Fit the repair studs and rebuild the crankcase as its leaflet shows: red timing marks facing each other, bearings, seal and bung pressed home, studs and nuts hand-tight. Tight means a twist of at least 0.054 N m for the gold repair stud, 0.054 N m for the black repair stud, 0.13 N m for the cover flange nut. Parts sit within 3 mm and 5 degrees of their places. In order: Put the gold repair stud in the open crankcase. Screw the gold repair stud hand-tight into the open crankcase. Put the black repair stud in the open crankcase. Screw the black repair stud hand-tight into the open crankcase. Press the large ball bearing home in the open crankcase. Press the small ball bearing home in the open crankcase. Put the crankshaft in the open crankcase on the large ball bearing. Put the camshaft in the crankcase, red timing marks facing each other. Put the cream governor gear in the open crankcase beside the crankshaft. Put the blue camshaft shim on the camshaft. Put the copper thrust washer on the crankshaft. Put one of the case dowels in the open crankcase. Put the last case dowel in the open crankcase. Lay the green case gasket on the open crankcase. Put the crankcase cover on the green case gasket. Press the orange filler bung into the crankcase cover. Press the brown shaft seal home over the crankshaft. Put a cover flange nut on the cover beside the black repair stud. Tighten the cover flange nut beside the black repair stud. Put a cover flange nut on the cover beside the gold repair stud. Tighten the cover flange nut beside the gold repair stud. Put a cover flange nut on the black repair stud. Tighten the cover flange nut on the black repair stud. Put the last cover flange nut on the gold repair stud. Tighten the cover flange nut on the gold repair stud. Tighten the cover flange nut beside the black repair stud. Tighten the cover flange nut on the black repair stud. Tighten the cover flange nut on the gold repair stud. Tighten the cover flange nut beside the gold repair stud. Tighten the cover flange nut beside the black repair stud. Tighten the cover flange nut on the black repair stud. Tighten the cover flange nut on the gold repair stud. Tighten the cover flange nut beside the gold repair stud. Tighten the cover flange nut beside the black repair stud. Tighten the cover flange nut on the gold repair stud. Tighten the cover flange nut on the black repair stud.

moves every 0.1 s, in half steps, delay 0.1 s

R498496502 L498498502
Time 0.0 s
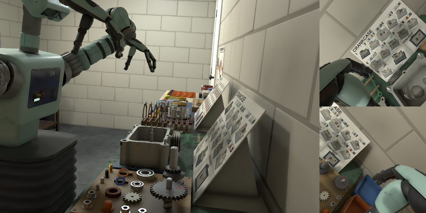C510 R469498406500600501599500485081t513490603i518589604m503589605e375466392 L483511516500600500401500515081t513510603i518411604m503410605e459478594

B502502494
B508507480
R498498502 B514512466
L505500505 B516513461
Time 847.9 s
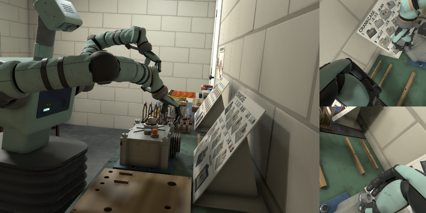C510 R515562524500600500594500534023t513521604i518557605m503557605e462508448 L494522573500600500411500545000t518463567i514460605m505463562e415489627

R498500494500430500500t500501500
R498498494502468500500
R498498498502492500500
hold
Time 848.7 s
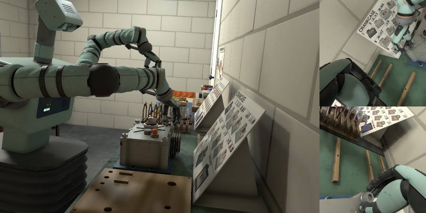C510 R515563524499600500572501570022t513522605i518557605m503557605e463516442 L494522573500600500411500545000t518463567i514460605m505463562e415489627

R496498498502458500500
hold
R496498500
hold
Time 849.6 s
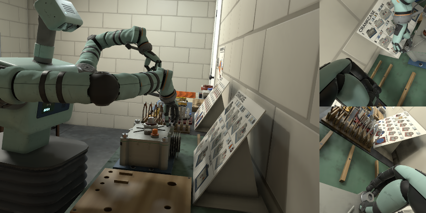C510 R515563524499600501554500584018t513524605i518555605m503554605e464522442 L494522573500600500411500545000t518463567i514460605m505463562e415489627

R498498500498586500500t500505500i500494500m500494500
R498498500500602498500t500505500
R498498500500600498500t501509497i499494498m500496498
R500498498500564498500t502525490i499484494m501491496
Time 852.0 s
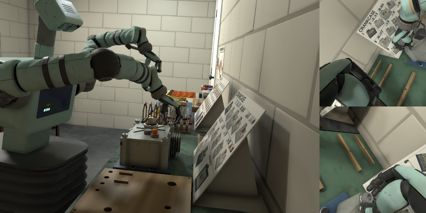C510 R515562524500600500597500522023t513521604i517557606m504557605e462506452 L494522573500600500411500545000t518463567i514460605m505463562e415489627

R498498494502408500500
R500498494502406500500
R500498496500406500500
R498500498500406500500
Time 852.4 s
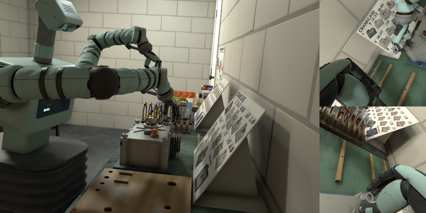C510 R515563523499600499561501579023t513521604i517557606m504557605e464518442 L494522572500600500411500545000t518463567i514460605m505463562e415489627

R496500500502406500500
R496500500502412500500
R496500498502446500500
R496498498500482500500
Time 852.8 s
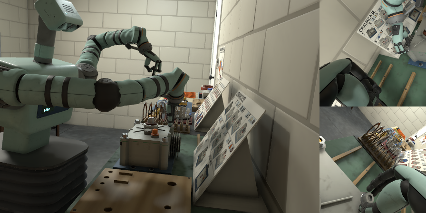C510 R515563524499600500499500600023t513521604i517557606m504557605e464528451 L494522573500600500411500545000t518463567i514460605m505463562e414489627

Rt500501500
hold
hold
hold
R498496498500534498500i500499500
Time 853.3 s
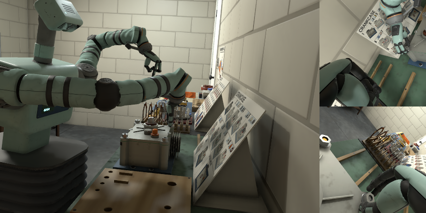C510 R515563524499600500496500600022t513522604i517557606m504557605e464528453 L494522573500600500411500545000t518463567i514460605m505463562e415489627

R498496498500570498500
R496496498500582500500e500466448
R496496498502582500500
R496498500502582500500
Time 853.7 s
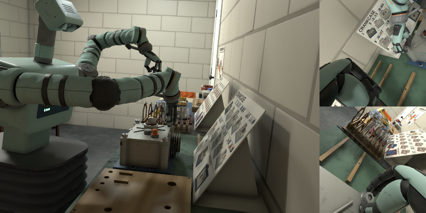C510 R515563524499600499537501593022t513522604i517556606m504557605e464524444 L494522573500600500411500545000t518463567i514460605m505463562e415489627

R496496502502576500500
R498496500502546500500
hold
R498496496500502500500
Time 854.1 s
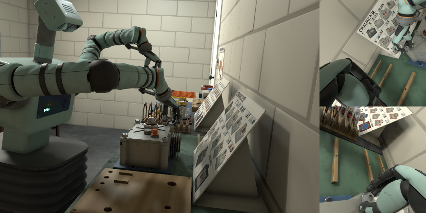C510 R515563524500600501578500563022t513522604i517556606m504557605e463513443 L494522573500600500411500545000t518463567i514460605m505463562e415489627

hold
hold
R496498500500502500500t500502500i500496500m500497500
R496498500500512500500t500505500i500494500m500495500
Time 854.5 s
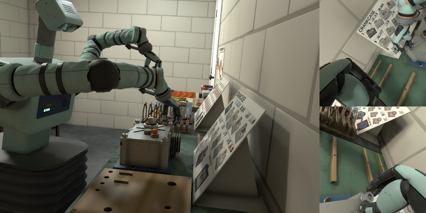C510 R515563524500600501579500562022t513522604i517556606m504557605e463513443 L494522573500600500411500545000t518463567i514460605m505463562e415489627

R498498500500546500500i500494500m500495500
R498498498500584500500t500504500i500494500m500494500
R498498498500604500500t500505500m500494500
R498498500500602500500t500505500m500499499e481460598
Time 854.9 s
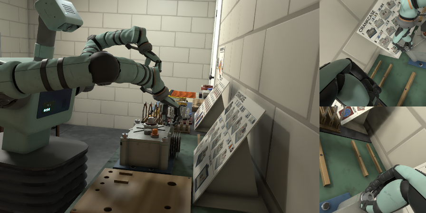C510 R515563524499600501595500531014t513526605i518551606m504553606e462507449 L494522573500600500411500545000t518463567i514460605m505463562e415489627

R498498498498562498500t501507498i500493498m500496498
R498498498498522498500t502521491i499483493m500491496
Rt504531483i498476488m501485494
R496500494t504528485i498480490
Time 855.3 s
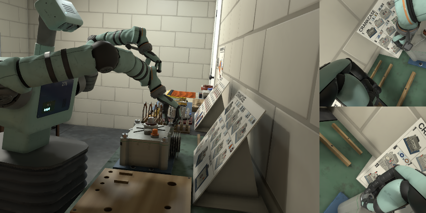C510 R515563525500600501599500483006t513530604i518545605m503552606e459501462 L494522573500600500411500545000t518463567i514460605m505463562e415489627

Rt504525487i498485492
Rt505510495i500496497
Rt503498502i500499500m500494498
Rt501490506i500505502m500503503
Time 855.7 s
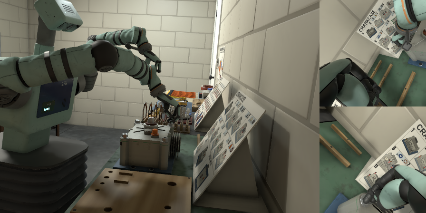C510 R515562525501600500599500483000t512556591i516530598m504539599e459501462 L494522573500600500411500545000t518463567i514460605m505463562e415489627

R496500498t499478510i501516506m499513507
Rt498471511i501519506m499517507
Rt500473509i502522506m500516506
Rt502481505i501517504m500512503
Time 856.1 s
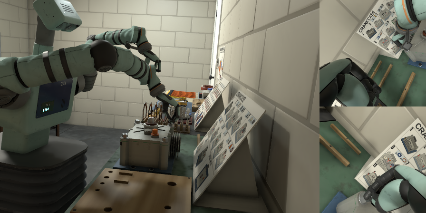C510 R515561524501600500598499483000t510541599i518540601m502546602e459501462 L494522573500600500411500545000t518463567i514460605m505463562e415489627

Rt503491502i500511502m500508502
Rm501502501
R494496498500496500500i499501500m501500500
R492494499500464500500
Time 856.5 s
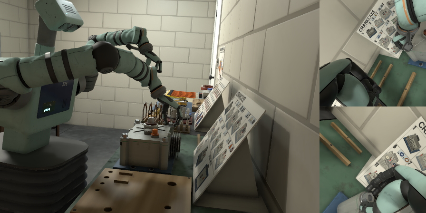C510 R516563524500600500598500483022t512522604i518557605m503558605e459501462 L495522573500600500411500545000t518463567i514460605m505463562e415489627

R492496499500426500500
R496498496502410502500
R500498494502406502500
R500498496502406500500
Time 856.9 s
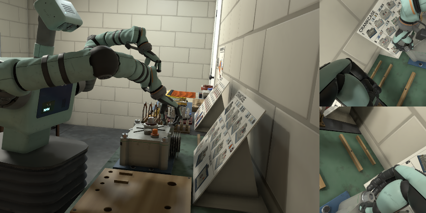C510 R514563524499600500596501528023t513522605i517557605m503557605e462506450 L494522573500600500411500545000t518463567i514460605m505463562e415489627

R498498498502406500500
R496496498502406500500
R498496498502410500500
R498498498502442500500
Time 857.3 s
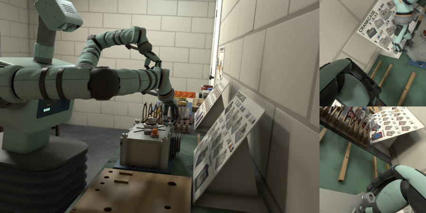C510 R514563524499600499553501585023t513522605i517557605m503557605e464520442 L494522573500600500411500545000t518463567i514460605m505463562e414489627

hold
hold
hold
R498496496500462500500t500499500i500501500m500501500
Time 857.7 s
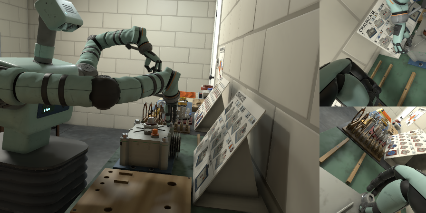C510 R515563524499600500530500595022t513522605i517557605m503557605e464525444 L494522573500600500411500545000t518463567i514460605m505463562e415489627

R498496496500432500500
R498498498502450500500
hold
hold
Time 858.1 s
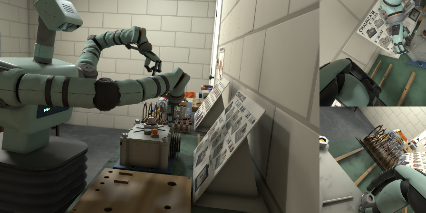C510 R515563523499600500498500600024t512521605i518558605m503558605e464527452 L494522573500600500411500545000t518463567i514460605m505463562e415489627

hold
R496496498
hold
L500500494498506500500
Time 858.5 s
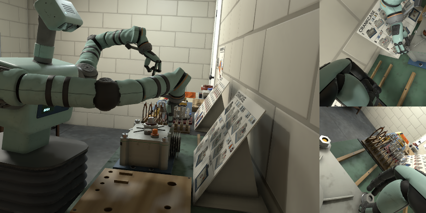C510 R514563523499600500497500600024t512521605i518558605m503558605e464527452 L494522573500600500411500545000t518463567i514460605m505463562e415489627

L499502482496516498500
L500508468492528497500
L501516456486540495500
L503524450484548495500
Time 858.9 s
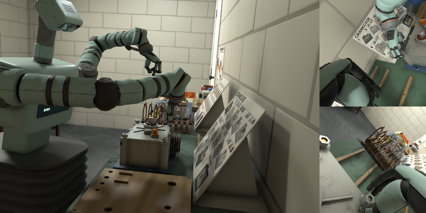C510 R515563524499600500497500600024t512521605i518558605m503558605e464527452 L495523569501600496417503555000t518463567i514460605m505463562e417491628

L502526446484550495500
L502524444484552495500
L502522442484552495500
L502522444484550495500
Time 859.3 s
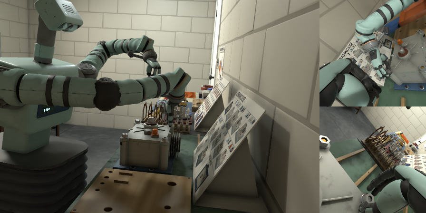C510 R515563524499600500497500600024t512521605i518558605m503558605e464527452 L495529557500599484444513581000t518463567i514460605m505463562e427497630

L502522446484550495500
L503518456486542495500
L502510474492524497500
hold
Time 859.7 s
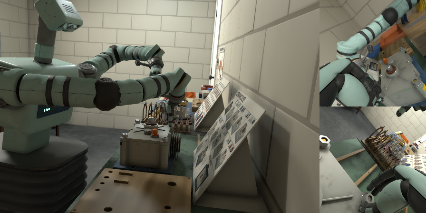C510 R515563524499600500497500600024t512521605i518558605m503558605e464527452 L496534545495596473477525594000t518463567i514460605m505463562e441501629

hold
L494496498500500500500
hold
hold
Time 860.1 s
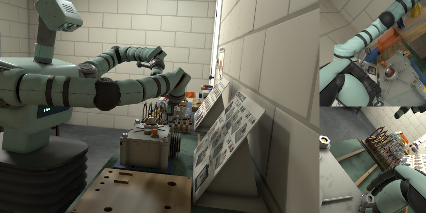C510 R514563524499600500497500600024t512521605i518558605m503558605e464527452 L496535544495596472480527594000t518463567i514460605m505463562e443501628

L497504490
L495512480
L496528464500498498500
L497544450500498496500
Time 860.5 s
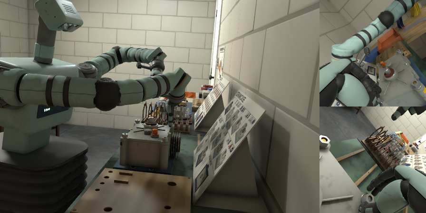C510 R515563524499600500497500600024t512521605i518558605m503558605e464527452 L496537542495596472480527594000t518463567i514460605m505463562e444502628

L496550440498498496500
L498550438498498496500
L496544448
L493536460
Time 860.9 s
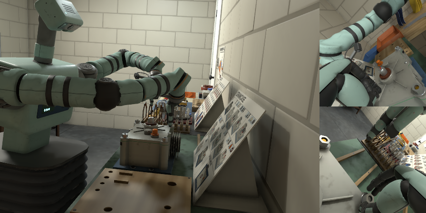C510 R515563524499600500497500600024t512521605i518558605m503558605e464527452 L496548530497596471480528594000t518463567i514460605m505463562e454506625

L494524474
L495512484
L495504492
hold
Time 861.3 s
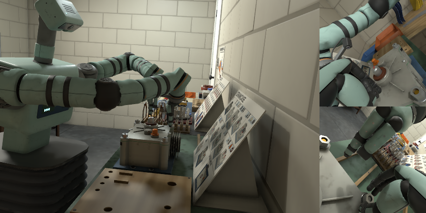C510 R515563524499600500497500600024t512521605i518558605m503558605e464527452 L496554524497596471480528594000t518463567i514460605m505463562e459509623

hold
hold
L498506498
L498516498
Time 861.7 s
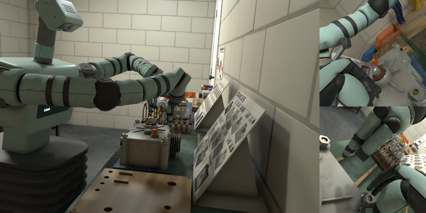C510 R515563524499600500497500600024t512521605i518558605m503558605e464527452 L495555524498596471480528594000t518463567i514460605m505463562e460509623

L498524498
L498526498
L496522500
L496512500
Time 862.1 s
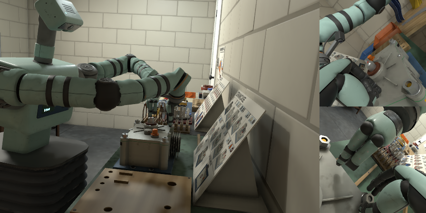C510 R515563524499600500497500600024t512521605i518558605m503558605e464527452 L496561524497596471480528594000t518463567i514460605m505463562e461511622

L496504498
hold
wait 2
L498498498
L498502498
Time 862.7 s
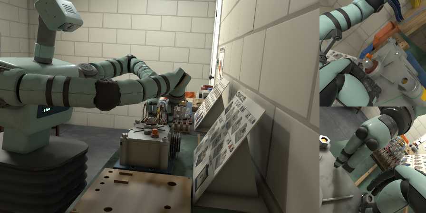C510 R515563524499600500497500600024t512521605i518558605m503558605e464527452 L495562524498596471480528594000t518463567i514460605m505463562e461511622

L498504498
L498504498
L498504498
L498506498
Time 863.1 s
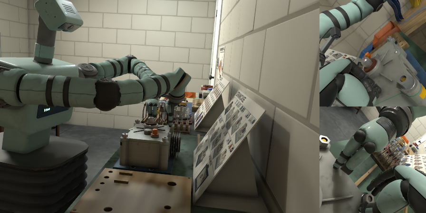C510 R515563524499600500497500600024t512521605i518558605m503558605e464527452 L495563524497596471480528594000t518463567i514460605m505463562e461512622

L498506498
hold
hold
L498508498
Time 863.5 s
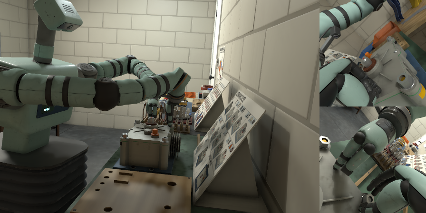C510 R514563524499600500497500600024t512521605i518558605m503558605e464527452 L495564524498596470480528594000t518463567i515460604m505463562e461512622

L498510498
L498512498
L498514498
L498514498502500500500
hold
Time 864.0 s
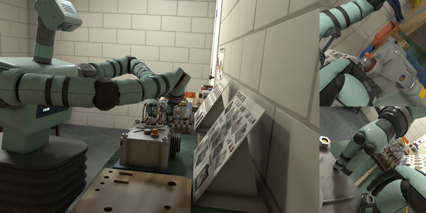C510 R514563524499600500497500600024t512521605i518558605m503558605e464527452 L495564524498595470480529594000t518463567i515460604m505463562e461512622

hold
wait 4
R500498498500502500500t500505500i500496500m500495500
R500498500500510500500
R500498500498548500500t500505500i500495500m500495500
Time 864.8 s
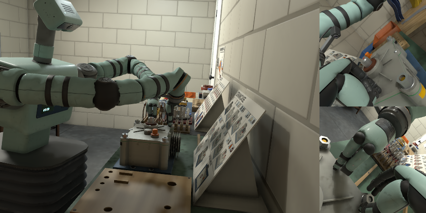C510 R514563524499600500498500600023t513522605i517557605m503557605e464527452 L495564524498595470480529594000t518463567i515460604m505463562e461512622

R500498500498586500500t500505500i500495500m500495500
R498498498502602500500t500505500i500495500m500495500
R498498500502600500500t500506500i500495500m500495500
R498498500502562500500t501508498i500495499m500496499
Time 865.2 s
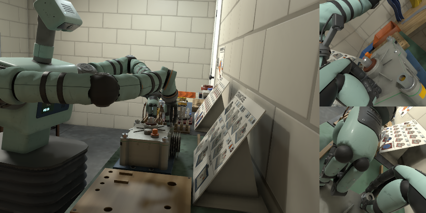C510 R515563524499600499551501586013t513527605i518551605m503552606e464521443 L495564524498595470480529594000t518463567i515460604m505463562e461512622

Rt503524490i499485494m501490495
Rt505535480i499477488m501484492
R502502496500500500500t504530484i499482491m501486494
Rt502520488
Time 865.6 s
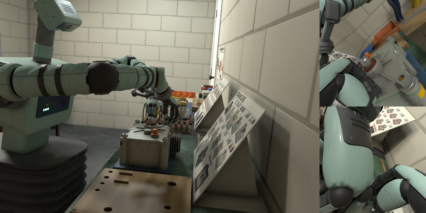C510 R514562525499600501572500569000t515540601i518543603m503551605e463515442 L495564524498595470480529594000t518463567i515460604m505463562e462512622

R505512490t503507496i499492495m501494497
Rt500471513i501518507m500512505
R503496490t500463514i501523507m500519506
R503494490t500466512i500521506m500519507
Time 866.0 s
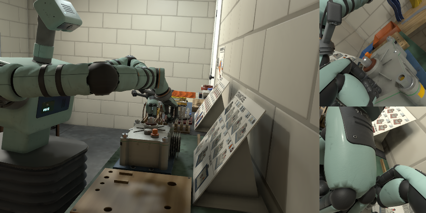C510 R514563525499600501572500569000t513556593i518536599m504539599e463516442 L495564524498595470479529594000t518463567i515460604m505463562e462512622

Rt500478505m500514504
hold
Rm500501501
Rm500499500
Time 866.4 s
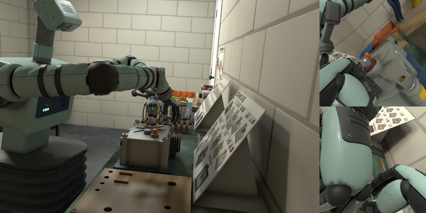C510 R515562524500600501572500569021t513523604i518556605m503558605e463515442 L495564524498595470480529594000t518463567i515460604m505463562e462512622

hold
hold
hold
R502498498
R502498498
